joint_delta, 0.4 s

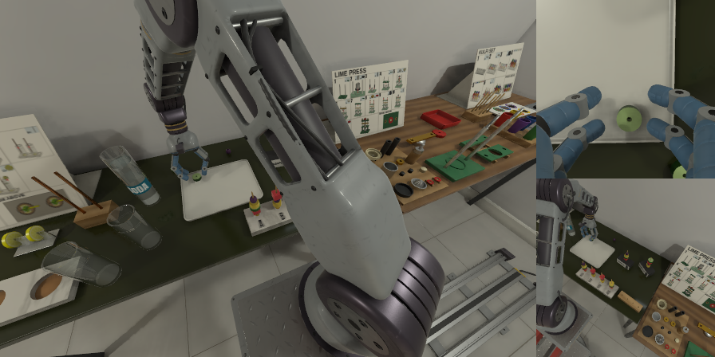R joints -23 42 89 6 62 -70, 811 247 60, -25 -1 -97, 0 100 0, 43, tips 18 -30 146, 18 29 147, -18 29 146, -18 -30 146. Torso joints 350. Base. Head -21 48. Camera 305 162 519, 62 -24 -75, -36 -93 0

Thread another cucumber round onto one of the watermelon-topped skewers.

R500511500501486498501t500500500i500500500m500500500r500500500 B500500500
